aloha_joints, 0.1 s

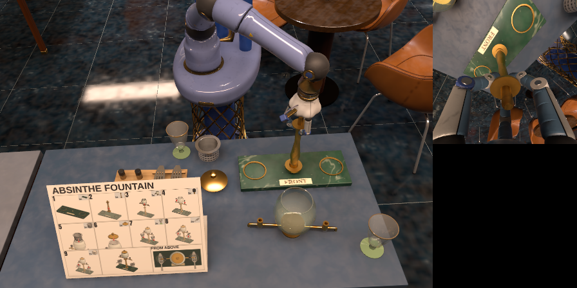R joints -18 48 47 81 -31 71 -132, 404 378 226, -11 -5 -99, -93 -34 12, 15, tips 0 -18 145, 12 8 146, -11 8 146. Torso joints 588. Base. Camera 1256 309 1065, -66 -16 -74, -17 98 -5
[-0.310, 0.834, 0.826, 1.419, -0.542, 1.247, -2.305, 0.11, 0.000, -0.018, 0.145, 0.012, 0.008, 0.146, -0.011, 0.008, 0.146, 0.588, 0.000, 0.000, 0.000]

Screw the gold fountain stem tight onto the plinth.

[-0.311, 0.833, 0.826, 1.420, -0.542, 1.246, -2.304, 0.08, 0.001, -0.007, 0.140, -0.017, -0.006, 0.123, 0.017, -0.003, 0.126, 0.589, 0.000, 0.000, 0.000]
